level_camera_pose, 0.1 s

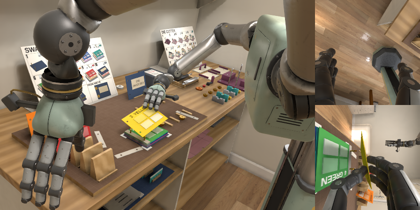R 45 494 1004, -18 12 -98, 2 -99 -13, 0, tips 0 -8 144, 23 7 146, 0 8 146, -23 6 146. L -122 341 410, 0 100 0, 16 0 99, 126, tips 0 76 145, 23 -74 147, 0 -74 147, -23 -74 147. Base. Camera 610, 6 43 90, 99 -14 0
R511624501482512402502401487000t500500500i500500500m500500500r500500500 L470585352500600500516500599126t500500500i500500500m500500500r500500500 B500500500

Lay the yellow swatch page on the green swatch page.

R513626505485507401489401495000t500512494i500492497m500492497r500493497
